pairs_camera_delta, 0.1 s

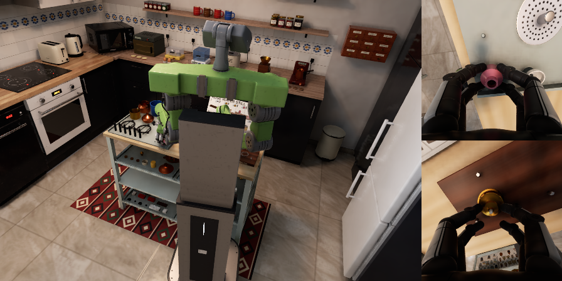R 64 24 1791, -6 81 58, 73 43 -53, 30, tips 18 -23 147, 18 23 146, -18 23 146, -18 -23 147. L -324 8 1832, -6 82 58, 50 -47 72, 16, tips 19 16 146, 18 -17 146, -18 -17 145, -18 17 146. Base. Camera 1109, 6 -82 -58

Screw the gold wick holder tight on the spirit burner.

R: position x=+9 y=+3 z=-3 rotation rx=+1.6 ry=-24.5 rz=-17.5 thumb thumb_x=+0 thumb_y=+0 thumb_z=+0 index index_x=+0 index_y=+0 index_z=+0 middle middle_x=+0 middle_y=+0 middle_z=+0 ring ring_x=+0 ring_y=+0 ring_z=+0 | L: position x=+0 y=+0 z=+0 grip=-15 thumb thumb_x=-1 thumb_y=-8 thumb_z=-3 index index_x=+5 index_y=+13 index_z=-4 middle middle_x=+5 middle_y=+12 middle_z=-4 ring ring_x=+5 ring_y=-14 ring_z=-5 | base forward=+0 left=+0 turn_left=+0.0
